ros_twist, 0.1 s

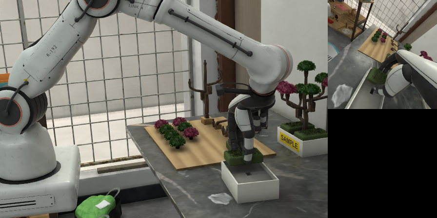R 630 -37 88, -1 0 -100, -1 100 0, 53, tips 22 28 176, 33 102 178, 9 102 178, -14 60 80, -31 59 72. Base. Camera 289 -1169 544, 11 96 -27, 99 -13 -6

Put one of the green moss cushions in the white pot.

twist: {linear: {x: -0.002, y: 0.000, z: -0.005}, angular: {x: -0.02, y: -0.01, z: 0.03}}
gripper: {position: 0.038}
thumb: {thumb_x: 0.000, thumb_y: 0.000, thumb_z: 0.000}
index: {index_x: 0.000, index_y: 0.000, index_z: 0.000}
middle: {middle_x: 0.000, middle_y: 0.000, middle_z: 0.000}
ring: {ring_x: 0.000, ring_y: 0.000, ring_z: 0.000}
little: {little_x: 0.000, little_y: 0.000, little_z: 0.000}
cmd_vel: {linear: {x: 0.000, y: 0.000}, angular: {z: 0.00}}
